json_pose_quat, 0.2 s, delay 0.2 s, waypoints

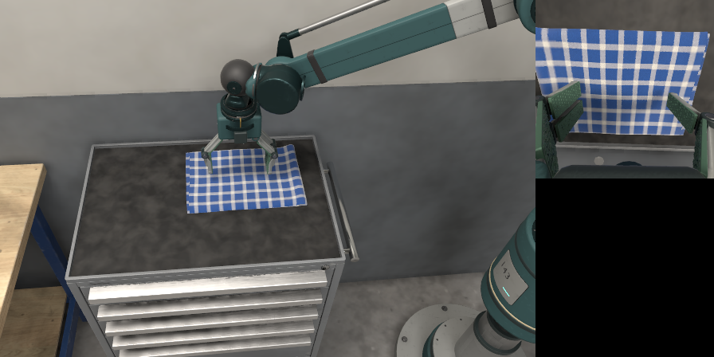R 907 -281 51, 0 0 -100, 100 2 0, 149. Camera 963 621 1014, -10 -66 -74, -99 11 4
{"arm": {"position": [0.907, -0.281, 0.051], "rotation": [0.001, -0.701, -0.713, 0.001], "gripper": 0.149}}

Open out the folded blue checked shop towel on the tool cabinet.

{"arm": {"position": [0.934, -0.259, 0.073], "rotation": [0.000, -0.700, -0.714, 0.001], "gripper": 0.109}}
